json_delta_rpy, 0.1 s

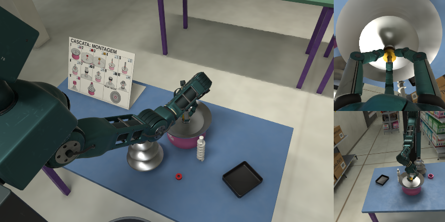R 587 -110 852, 0 -1 -100, -4 -100 1, 26, tips 0 -22 150, 19 11 151, -17 10 150. Camera -119 -413 1781, 57 32 -75, 42 -91 -7

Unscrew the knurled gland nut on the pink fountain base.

{"arm": {"position": {"x": 0.5, "y": 0.1, "z": 0.0}, "rotation": {"roll": 0.2, "pitch": 0.0, "yaw": 8.5}, "grip": 0.07, "thumb": {"thumb_x": 0.0, "thumb_y": -3.3, "thumb_z": 2.6}, "index": {"index_x": 4.5, "index_y": 2.5, "index_z": 4.0}, "middle": {"middle_x": -3.4, "middle_y": 2.0, "middle_z": 3.0}}}
